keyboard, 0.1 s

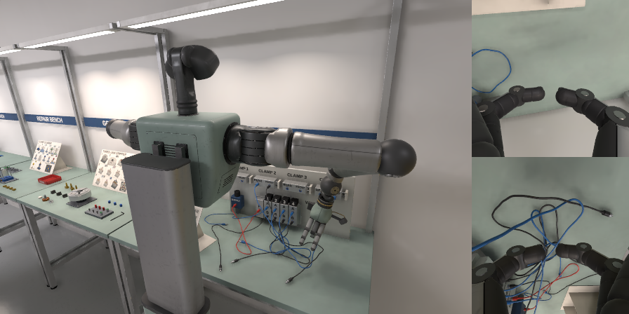R 293 641 907, -19 98 10, -54 -2 -84, 11, tips 0 -15 129, 23 103 129, 0 14 131, -23 103 129. L -340 592 1383, 5 100 5, -67 0 75, 11, tips 0 15 129, 23 -103 129, 0 -14 130, -23 -103 129. Base. Camera 793, -2 31 95, 100 5 0

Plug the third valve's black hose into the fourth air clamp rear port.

R> a5 f5 s4 q4 x1
